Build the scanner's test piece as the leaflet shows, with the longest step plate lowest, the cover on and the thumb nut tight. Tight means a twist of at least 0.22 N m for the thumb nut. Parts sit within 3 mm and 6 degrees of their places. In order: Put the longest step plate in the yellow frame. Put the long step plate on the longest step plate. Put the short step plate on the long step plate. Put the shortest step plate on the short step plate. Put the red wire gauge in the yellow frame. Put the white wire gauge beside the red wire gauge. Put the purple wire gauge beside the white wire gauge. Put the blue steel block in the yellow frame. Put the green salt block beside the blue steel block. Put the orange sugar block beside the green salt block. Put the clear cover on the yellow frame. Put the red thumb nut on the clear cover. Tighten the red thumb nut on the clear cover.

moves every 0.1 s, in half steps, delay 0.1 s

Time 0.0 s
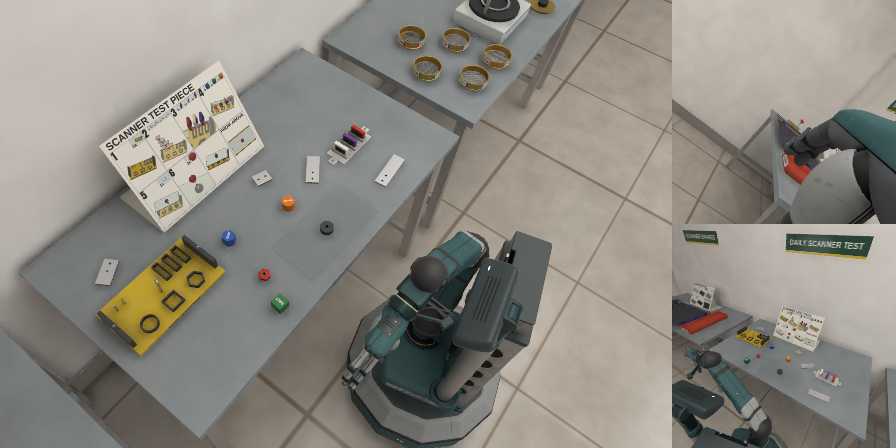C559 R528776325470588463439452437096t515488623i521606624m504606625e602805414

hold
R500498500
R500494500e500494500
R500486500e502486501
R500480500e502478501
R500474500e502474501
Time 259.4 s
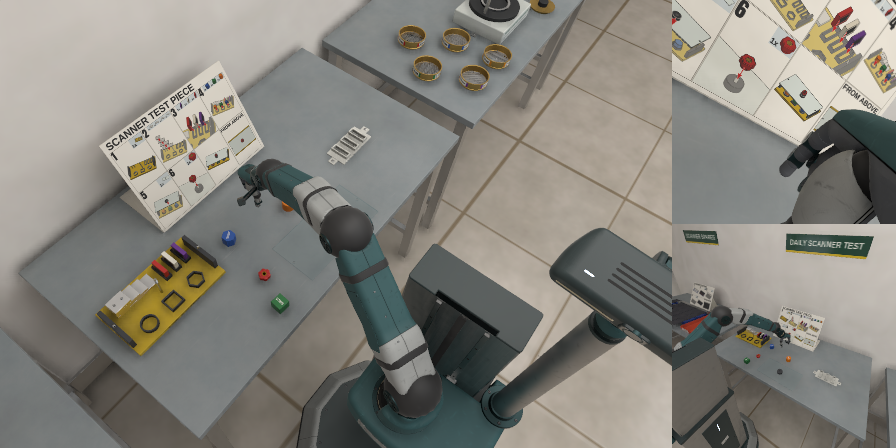C559 R454810459500600500446500584036t515512624i515581625m506543574e514715371

B513500495
B526500489
B539499484
B550499480
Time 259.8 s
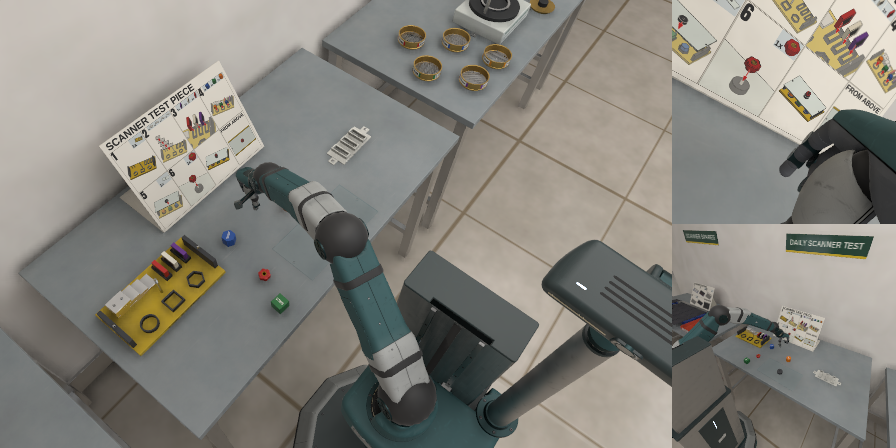C559 R452810455500600500448500585036t515512624i515581625m506543574e512715367

B557499477
R501500498 B561499476
B562498474
B560499475
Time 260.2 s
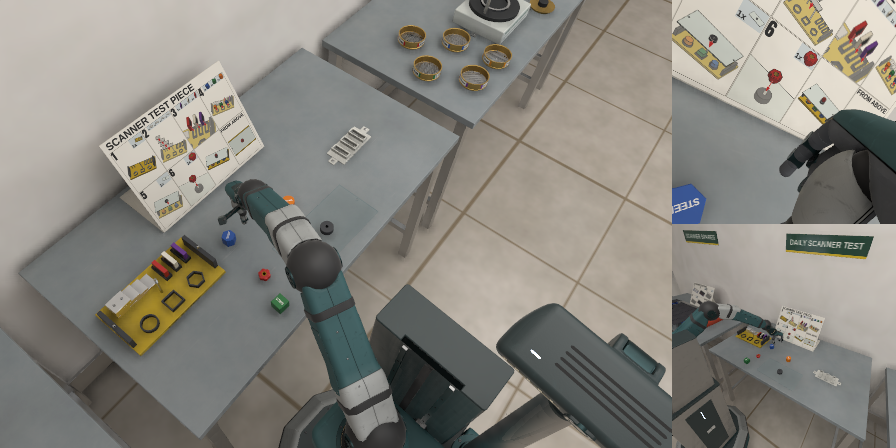C559 R446811443500600500454500589036t515512624i515581625m506543574e500715352

B555499479
R499500502 B546499482
R499500502 B535499485
R500500500 B522500492
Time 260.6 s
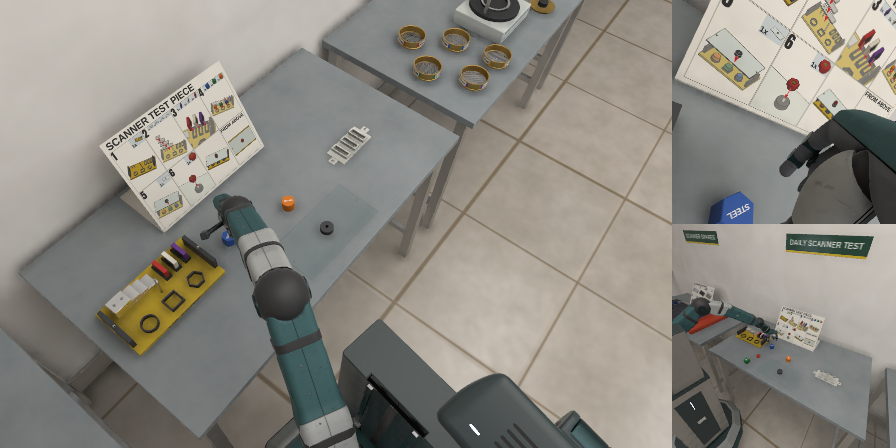C559 R439810433500600500460500592036t515512624i515581625m506543574e487715338

hold
hold
hold
hold
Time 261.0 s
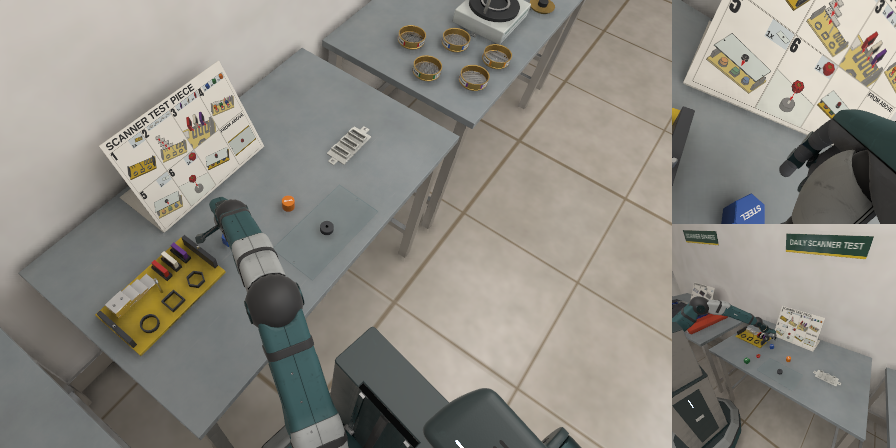C559 R438810431500600500460500592036t515512624i515581625m506543574e483715335

R498500499t500501500i500499500
R502502501t500503500i500497500m500500499
R502506501t500508500i501493500m500500497
R500512500t500502500i500498500m500501500
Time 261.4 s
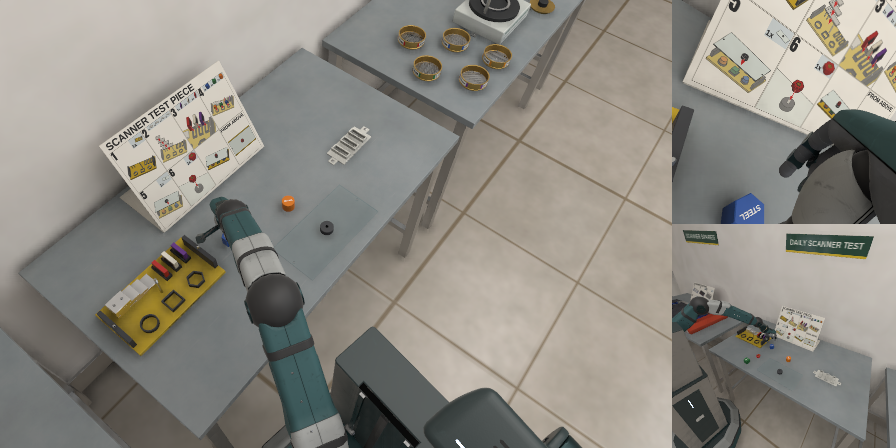C559 R438811431500600500461500592033t515513624i515579625m506543574e483715335

R502518501i500501500m500500501
R503522503
R503524503
R503522503
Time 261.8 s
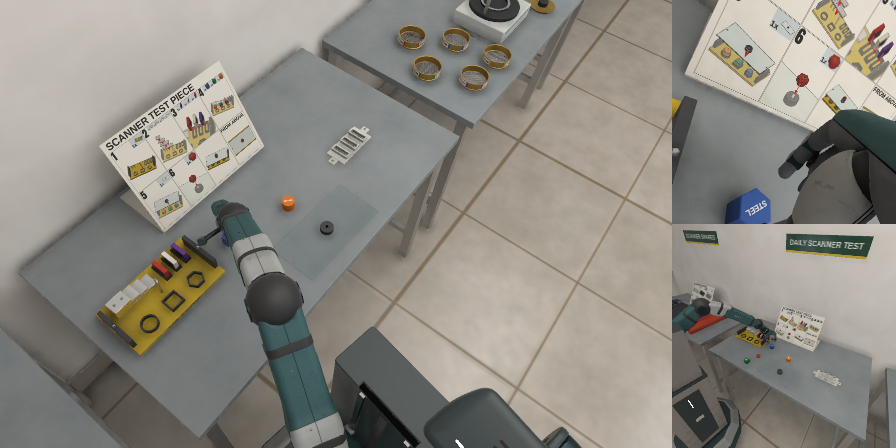C559 R438815431500600500461500592031t515515624i515579625m506543574e483717336

R503520503500502500500
R503514503
R502508501
hold
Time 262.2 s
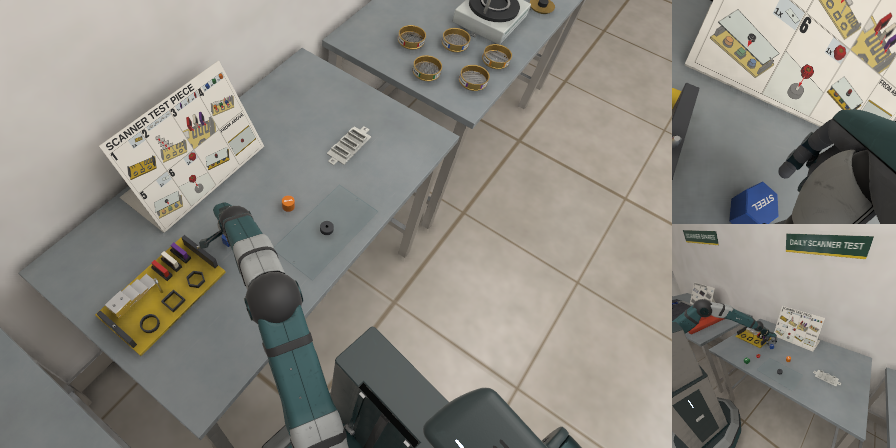C559 R439819432500600500461500592032t515515624i515579625m506543574e483719338

R500502500
hold
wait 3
R498498499
hold
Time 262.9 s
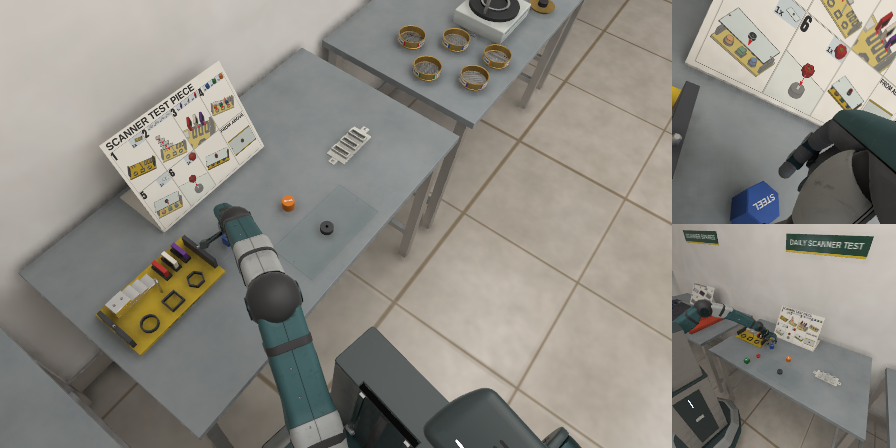C559 R439819432500600500461500592032t515515624i515579625m506543574e483720338

R498500499
R500500500500500500500
R500500500
hold
R500502500
R500504500
R500508500
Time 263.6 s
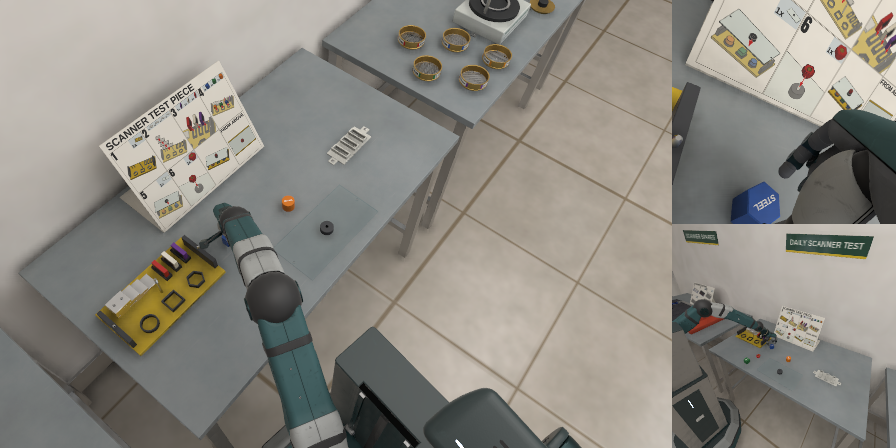C559 R439819432500600500461500592032t515515624i515579625m506543574e482720338

R500514497
R500518497
R501518498
R500516500
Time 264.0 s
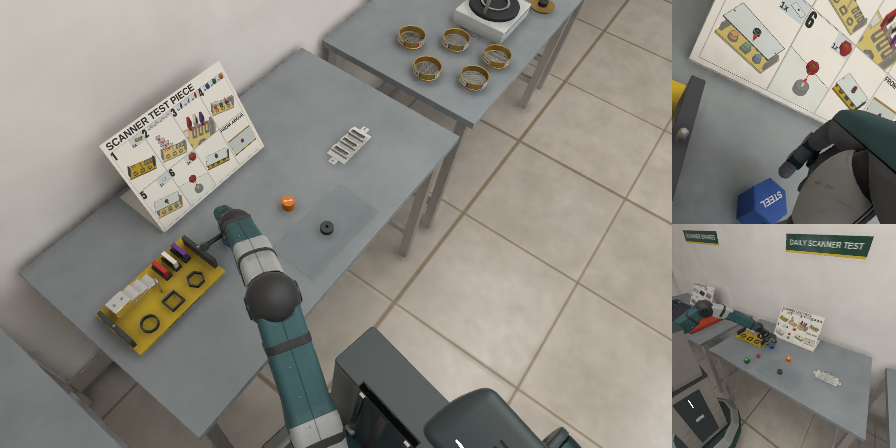C559 R439822432500600500461500592032t515515624i515579625m506543574e482721339

R500510500
R500504500
R500502500
hold
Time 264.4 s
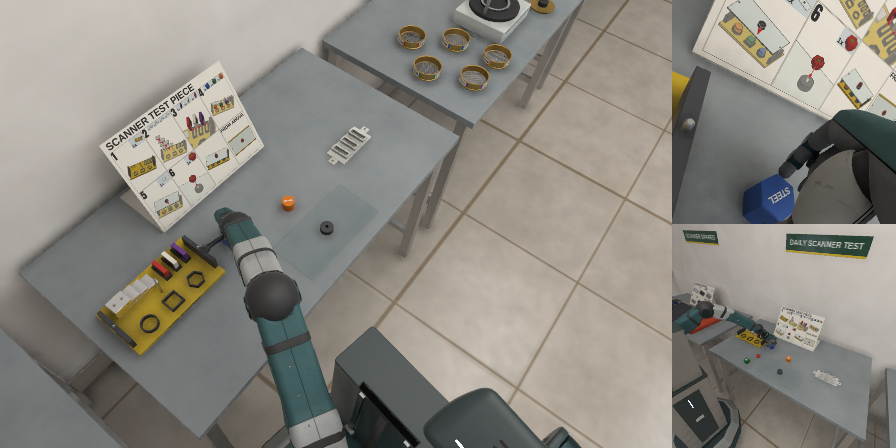C559 R439824432500600500461500592032t515515624i515579625m506543574e482722339

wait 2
Rt500505500i500495500
hold
Rt500505500i500495500
Rt500504500i500495500
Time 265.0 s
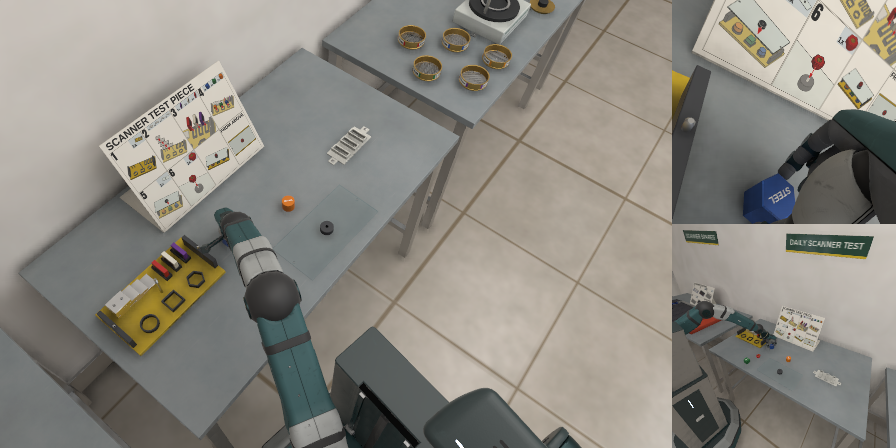C559 R439824432500600500461500592027t515518624i515576625m506543574e482722339

Rt500504500i500495500
Rt500504500i500495500
Rt500504500i500495500
Rt500504500i500501500
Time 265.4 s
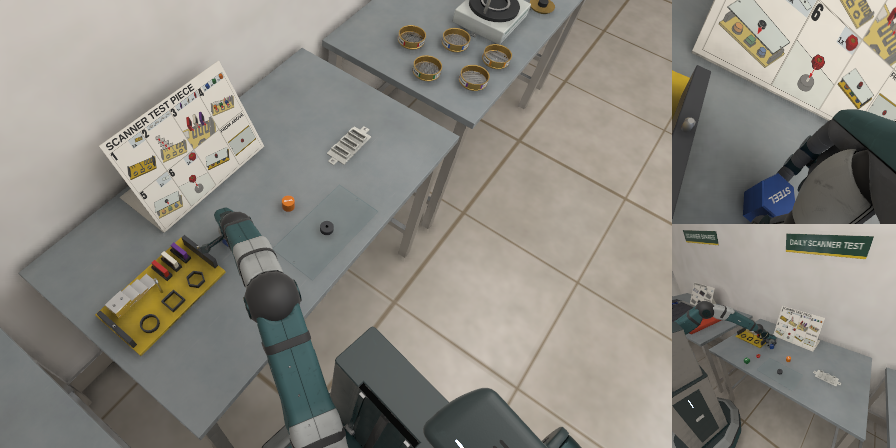C559 R439824432500600500461500592020t515522624i515571625m506543574e482722339

Rt500501500i500501500
Rt500505499i501493499m500500499
Rt500511497i501486497m500500497
Rt501515496i502483496
Rt501515496m500500497
Rt501516496i502484496m500500497
Rm500500497
Rm500500497
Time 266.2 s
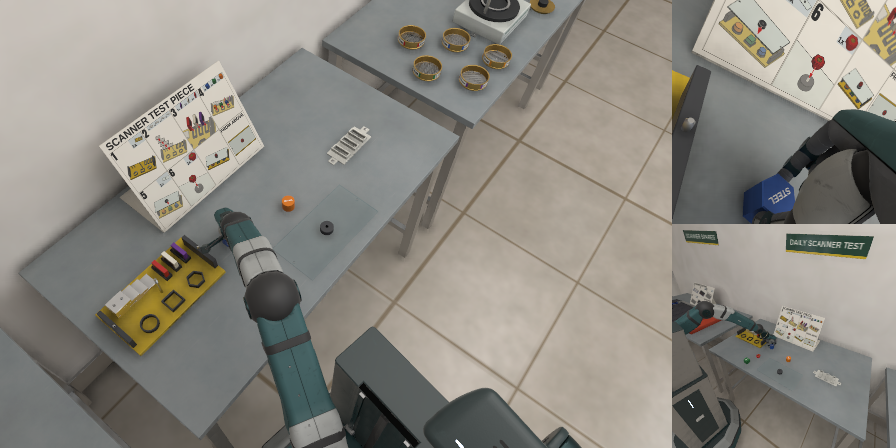C559 R439824432500600500461500592016t515525624i515569625m507543570e482722339

hold
Rm500500497
hold
R501498498m500500497
R501494498
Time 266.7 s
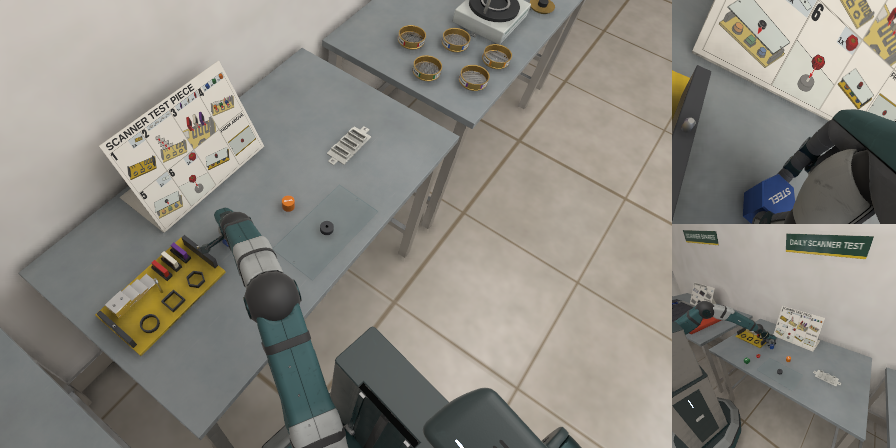C559 R439824432500600500461500592016t515525624i515569625m507543566e482722339

R500488500
R502482501m500501498
R502476501
R500468500
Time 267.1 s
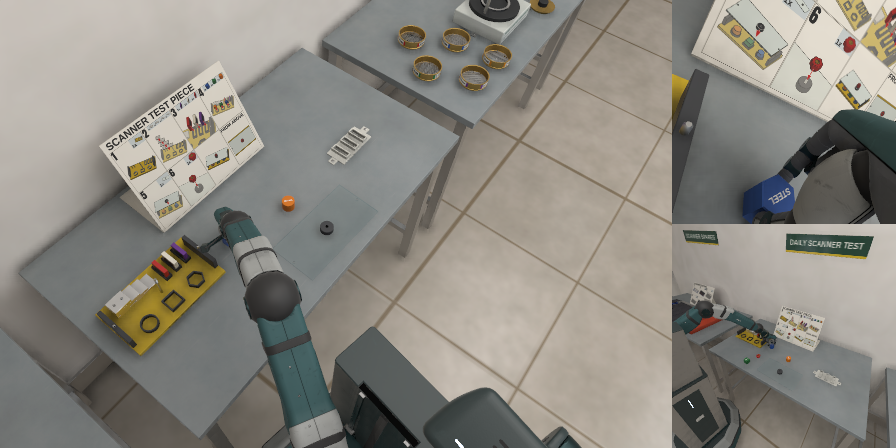C559 R439823432500600500461500592016t515525624i515569625m507544564e482721339

R497466500
R498464499
R501464498
R503466500
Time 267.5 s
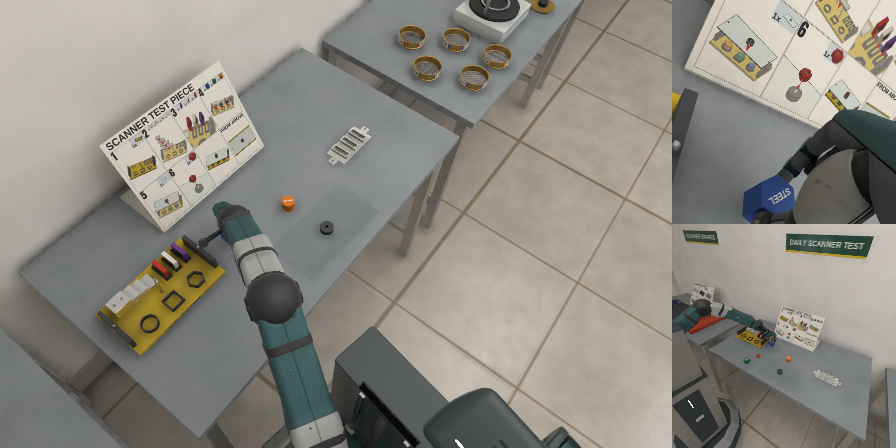C559 R439816432500600500461500592017t515525624i515569625m507544563e483718337

R502468501
R500474500
R498482499
R498486499
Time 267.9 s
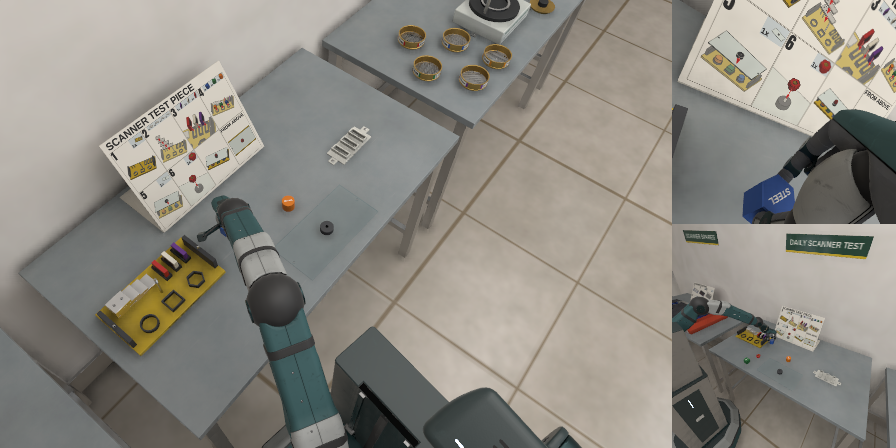C559 R439810432500600500461500592017t515525624i515569625m507544563e484715335

hold
R500496500
hold
hold
hold
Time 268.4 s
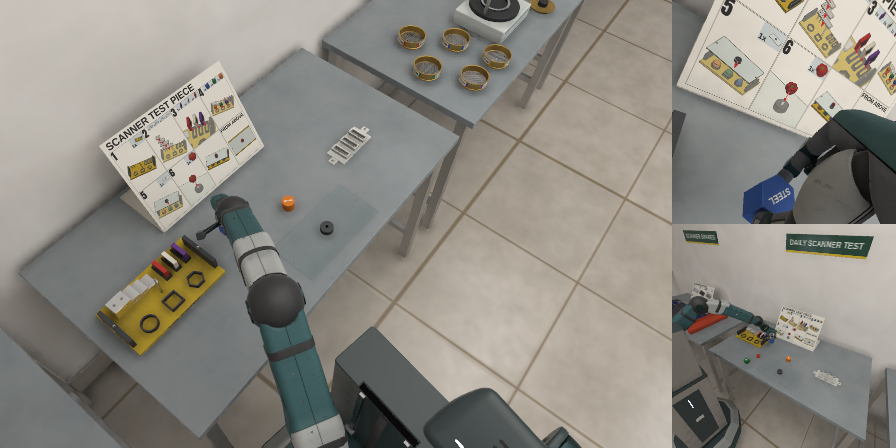C559 R439808432500600500461500592017t515525624i515569625m507544563e484715335

B497500502
B487500507
B472500514
B459499521
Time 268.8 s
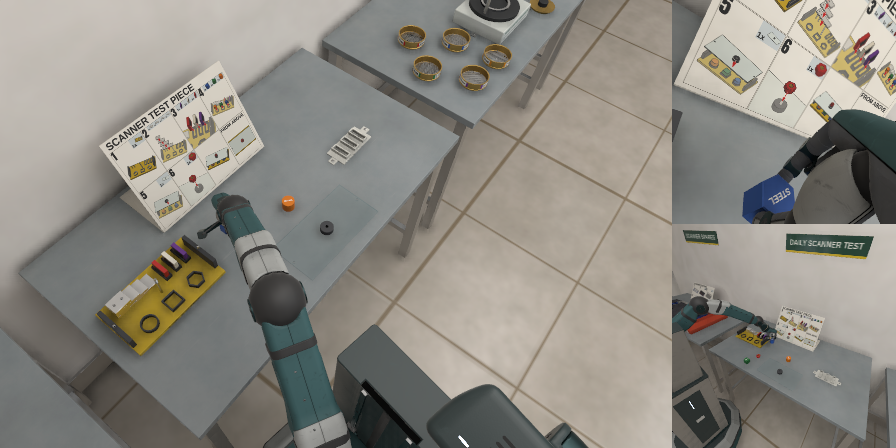C559 R440808433500600500460500592017t515525624i515569625m507544563e485715336

R502498501 B449499527
B442498530
R500498500 B439498531
B441498529
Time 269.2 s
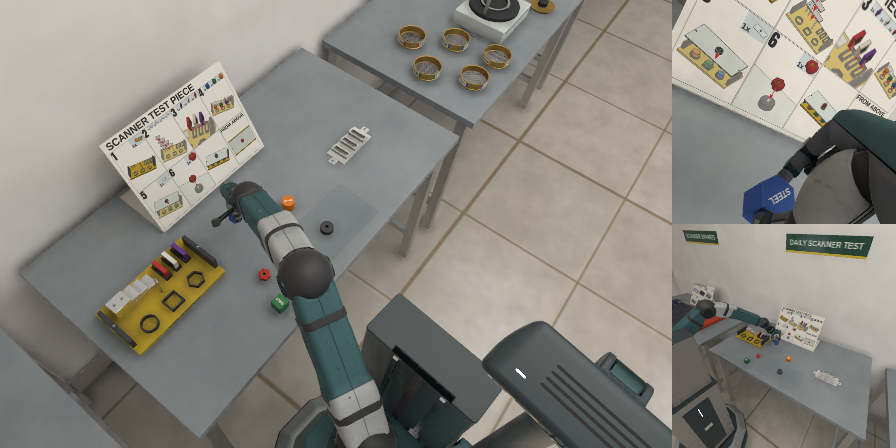C559 R445808442500600500453500588017t515525624i515569625m507544563e496715348

B447498525
B456499520
B468499513
R500498500 B482499508
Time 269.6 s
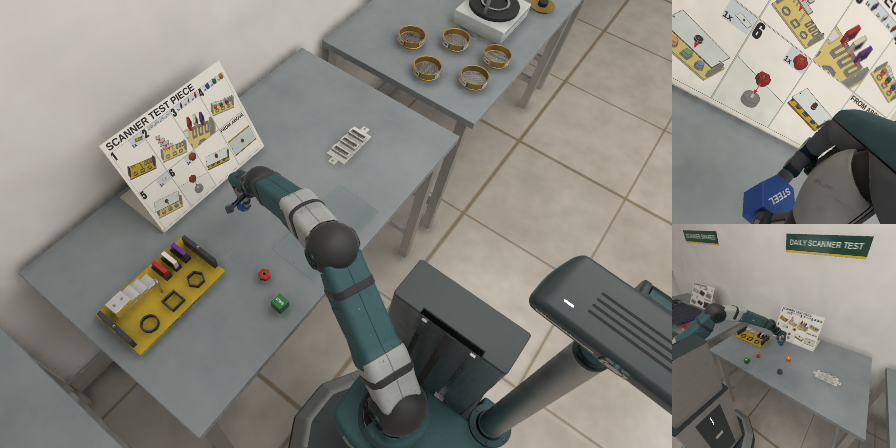C559 R449808452500600500447500585017t515525624i515569625m507544563e508715362

hold
hold
hold
hold
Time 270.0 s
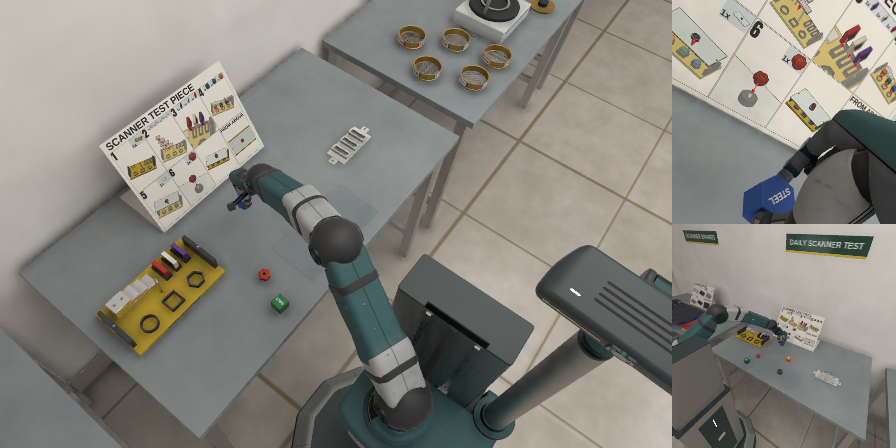C559 R449808453500600500446500584017t515525624i515569625m507544563e510715365

hold
hold
R495498493 B500500500
R490498487500498500500
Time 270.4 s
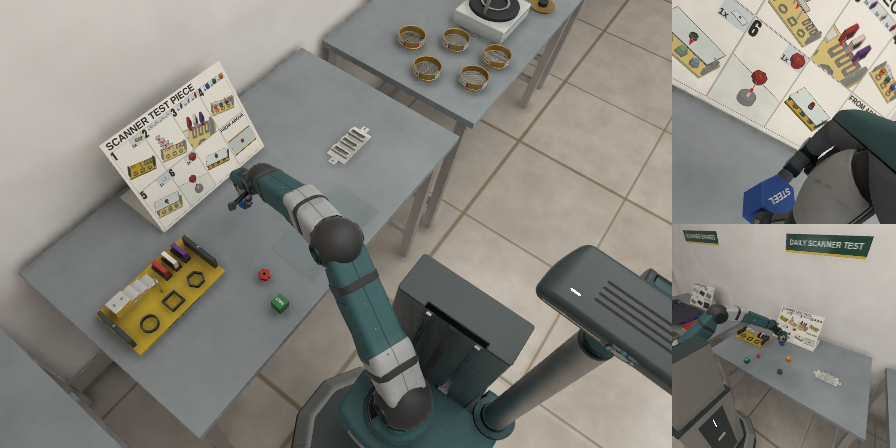C559 R449808453500600500447500585017t515525624i515569625m507544563e510715365

R485498477500496500500
R480500471500494500500
R472500462500492500500
R465500451500490500500
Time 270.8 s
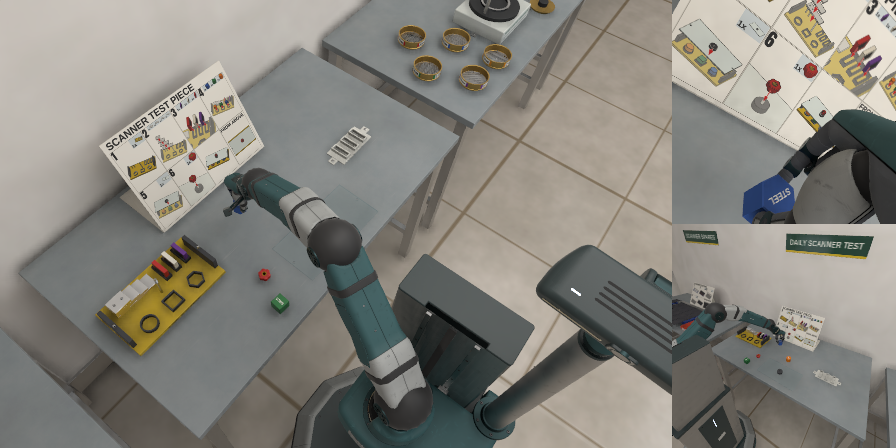C559 R445808448500600500444500583017t515525624i515569625m507544563e509713363

R461498440500488500500
R460496431500488500500
R457496429500488500500
R456496428500486500500
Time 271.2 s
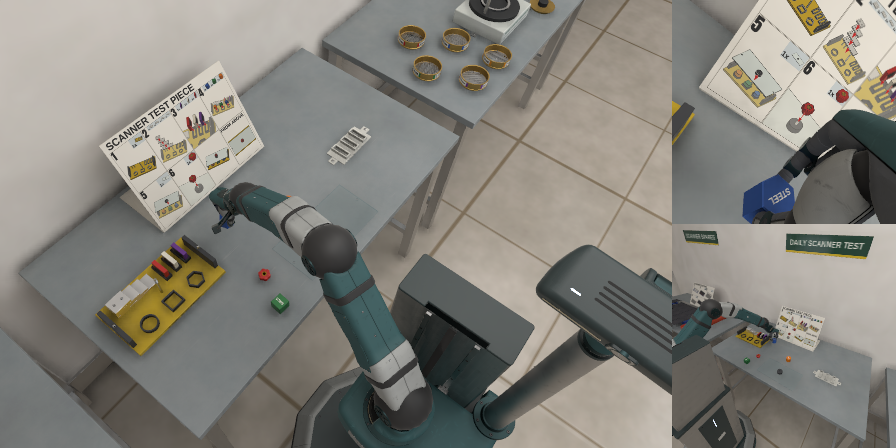C559 R437808435500600500437500577017t515525624i515569625m507544563e506710358

R459498427500486500500
R463498426500486500500
R467500424498488499500
R468498422497488500500
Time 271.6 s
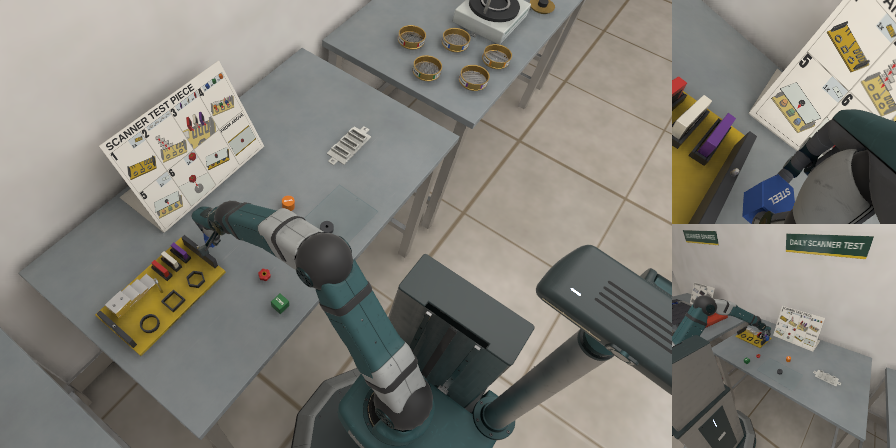C559 R429808420500600500429500570017t515525624i515568625m507544563e504707351

R469500421500486500500
R471502425500486500500
R478510438500490500500
R484520456500492500500
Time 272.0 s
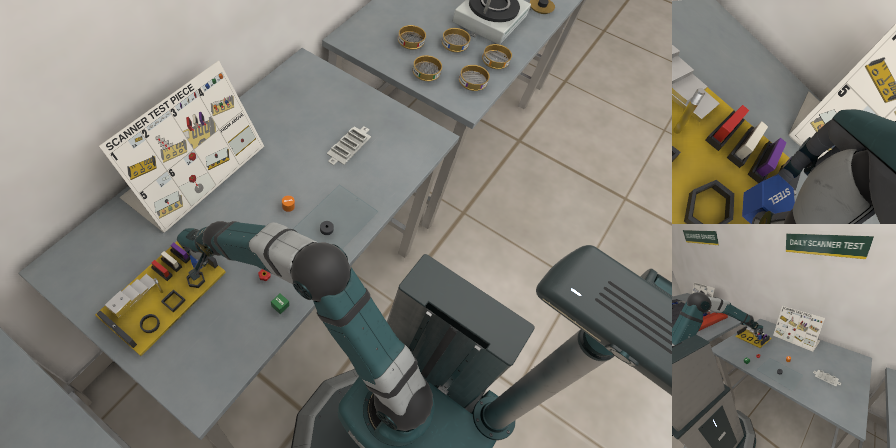C559 R423809404500600500423500563017t515525624i515568625m507544563e503704344

R489528473
R491530485
R492524491
R495516493500498500500
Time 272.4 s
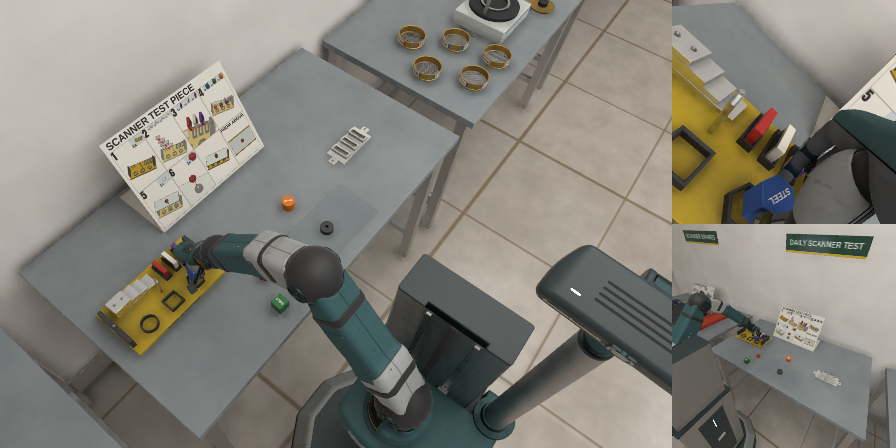C559 R421815399500600500421500561017t515525624i515568625m507544563e500705344

R498508496
R501502498
hold
hold
hold
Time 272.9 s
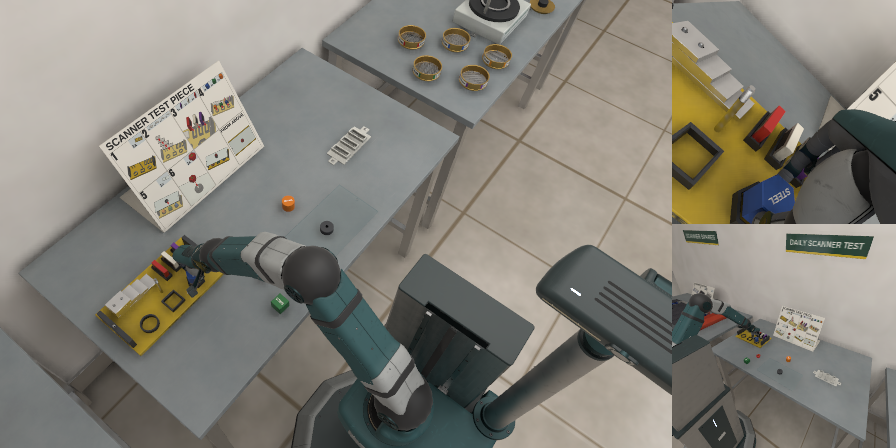C559 R421817399500600500420500560017t515525624i515568625m507544563e499706344

hold
R502498501
R500498503
R500500503
R499502502
R500502500
R500502500
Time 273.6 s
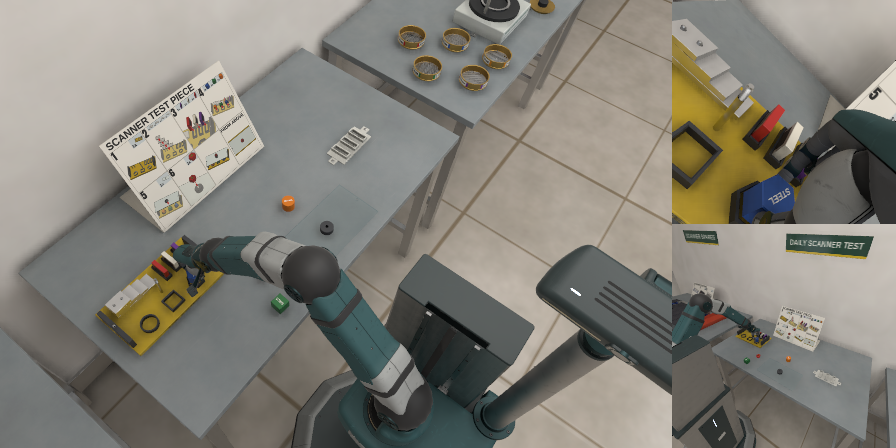C559 R421817399500600500420500560017t515525624i515568625m507544563e499707344

R500502500
R499502502
R500502500
R500504500t500515496i503484495m500501500
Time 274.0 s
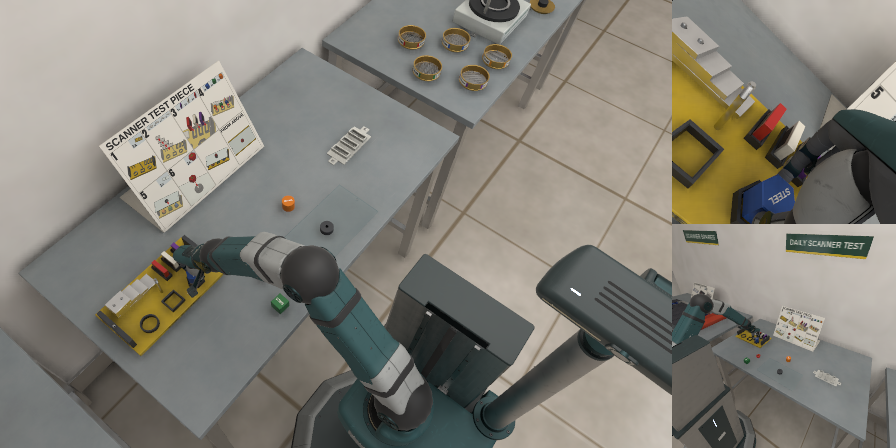C559 R420818399500600500420500560017t515525624i515568625m507544563e498707345

R500506500
R500506500
hold
R502500501
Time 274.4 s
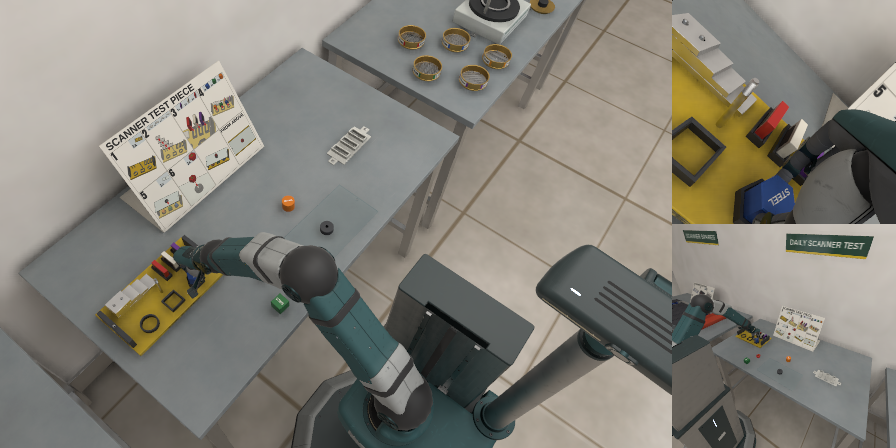C559 R420820399500600500420500560017t515524624i516568625m507545563e498708345

R502500501
R502502501
R500502500
R500502500
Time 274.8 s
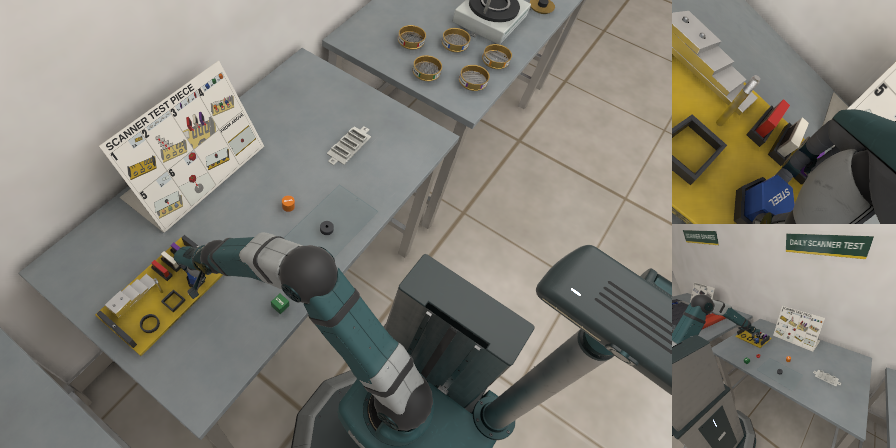C559 R421820399500600500420500560017t514524624i516568625m507545563e497708345

Rt502516496i501485496
R500500500
R500500500
R502500501
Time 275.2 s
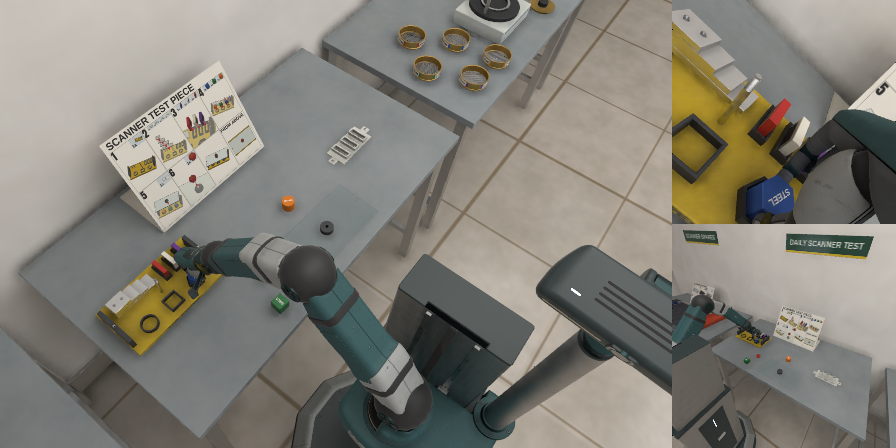C559 R421821399500600500420500560017t515524624i515568625m507545563e497708345

R502500501
hold
hold
R502502501t500508498i501492498
Rt500499500i500499500
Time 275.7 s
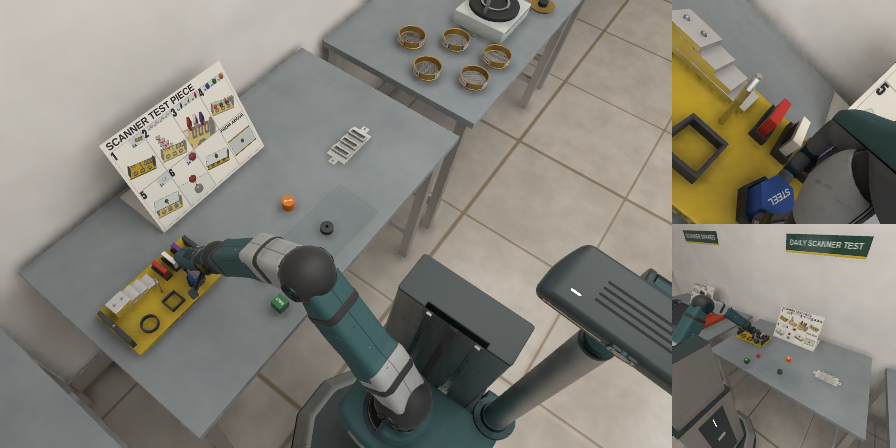C559 R421821399500600500420500560017t515524624i515568625m507545563e497708345

R502500501t500498500i500502500
Rt500496500i500504500
Rt500491500i500510500m500499503
Rt500491500i500511500m500499506
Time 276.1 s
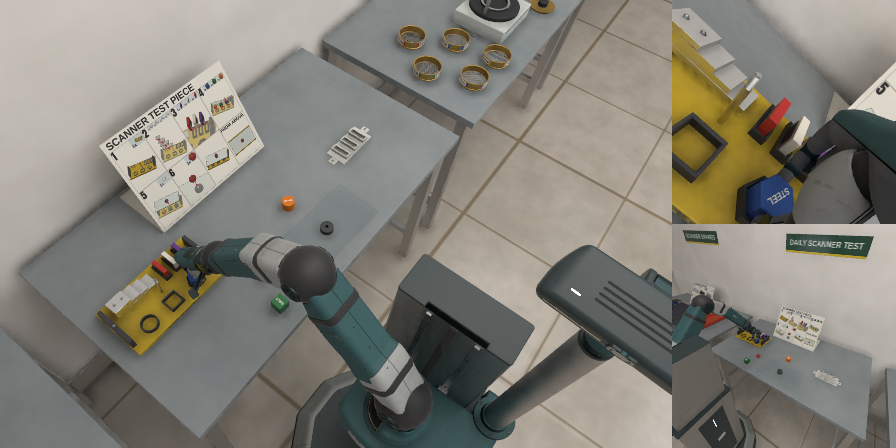C559 R421821399500600500420500560021t515522624i515570625m507545563e497708346

Rt500494500i500507500
Rt500498500m500500506
Rm500500505
Rm500499505
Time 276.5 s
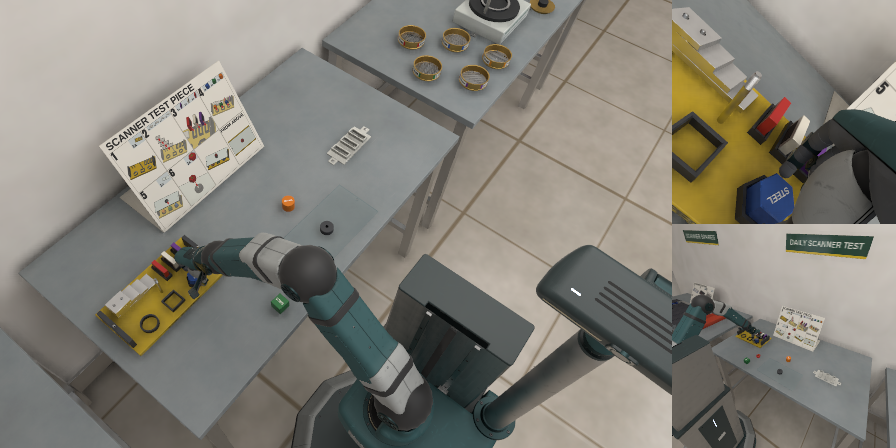C559 R421821399500600500420500560033t515514624i515580625m507544569e497708346

hold
hold
R498498499
hold
